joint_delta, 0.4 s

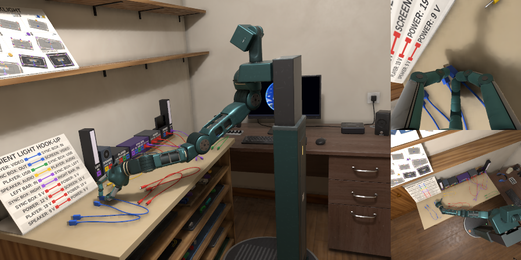R joints -62 58 34 -69 -45 -107, 538 567 846, 57 20 -79, -75 -26 -61, 10, tips 0 -23 153, 8 4 148, -7 4 148. Torso joints 524. Base. Camera -419 1508 1426, 45 -86 -25, -89 -45 -9

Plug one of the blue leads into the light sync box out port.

R499501577566468403498t500501500i486492489m513492489 B500500500
